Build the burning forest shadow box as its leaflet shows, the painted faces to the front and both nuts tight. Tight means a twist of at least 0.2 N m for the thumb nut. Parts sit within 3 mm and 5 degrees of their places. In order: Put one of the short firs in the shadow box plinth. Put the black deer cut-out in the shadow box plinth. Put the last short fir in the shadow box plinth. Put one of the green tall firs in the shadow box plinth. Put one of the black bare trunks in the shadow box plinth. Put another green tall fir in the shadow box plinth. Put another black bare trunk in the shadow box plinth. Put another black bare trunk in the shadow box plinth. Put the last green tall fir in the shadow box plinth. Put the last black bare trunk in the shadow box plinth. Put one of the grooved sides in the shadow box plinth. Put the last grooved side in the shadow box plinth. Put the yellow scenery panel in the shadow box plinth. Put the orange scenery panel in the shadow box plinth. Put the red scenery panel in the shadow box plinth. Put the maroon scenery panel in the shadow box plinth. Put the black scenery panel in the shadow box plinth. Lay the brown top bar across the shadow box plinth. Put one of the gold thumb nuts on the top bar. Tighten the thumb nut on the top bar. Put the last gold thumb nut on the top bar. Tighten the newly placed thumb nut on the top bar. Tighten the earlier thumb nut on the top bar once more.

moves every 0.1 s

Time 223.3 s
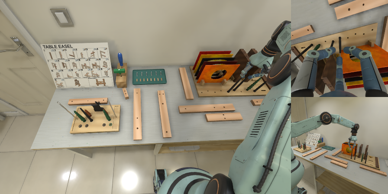C557 R648635375500600499427501568025t500480646i518510646m482510647e599559304

R501502507
R500501502
hold
hold
hold
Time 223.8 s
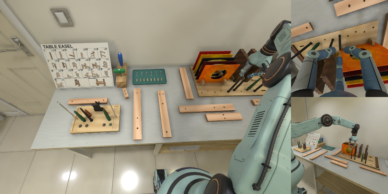C557 R648636377500600500427500568025t500480646i518510646m482510647e599562305

hold
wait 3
R500502501
R499504501
R499507501
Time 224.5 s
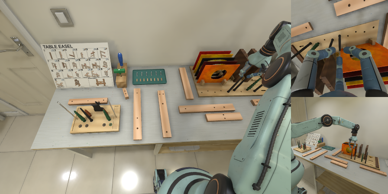C557 R648636377500600500427500568025t500480646i518510646m482510647e599562306

R499509500
R500512500
R500513500
R500513500
